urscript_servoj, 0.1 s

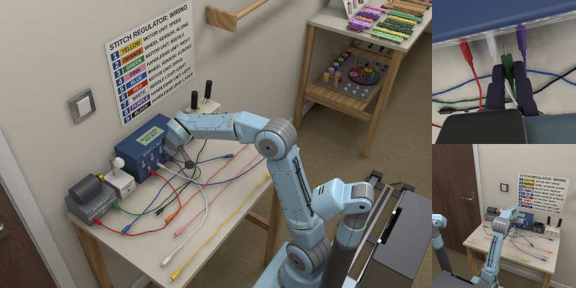R joints 12 21 19 92 -26 53 -3, 627 16 931, 40 0 -91, 0 -100 0, 12. Torso joints 310. Base. Camera -134 749 1939, 44 -59 -67, -80 -59 -1
servoj([0.2101, 0.3613, 0.3305, 1.6005, -0.4538, 0.9213, -0.0477])
rq_move(214)
set_torso([0.310])
set_base([0.000, 0.000, 0.0000])

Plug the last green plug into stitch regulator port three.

servoj([0.2053, 0.3723, 0.3284, 1.5809, -0.4596, 0.9320, -0.0501])
rq_move(255)
